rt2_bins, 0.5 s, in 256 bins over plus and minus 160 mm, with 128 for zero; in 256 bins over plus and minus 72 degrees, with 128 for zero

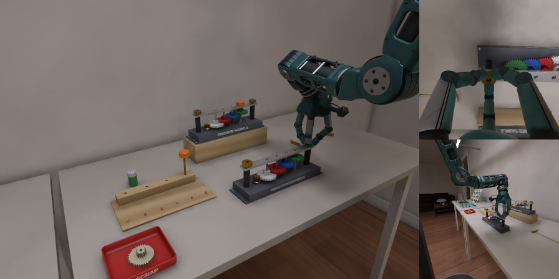R 407 -58 903, -1 0 -100, 42 91 0, 12, tips 0 -13 147, 10 6 149, -16 9 150. Base. Camera -151 546 1257, 83 -39 -40, -44 -90 -3

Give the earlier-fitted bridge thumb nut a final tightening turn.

0 128 128 129 128 128 128 238 128 103 147 160 146 164 94 148 163 128 128 128
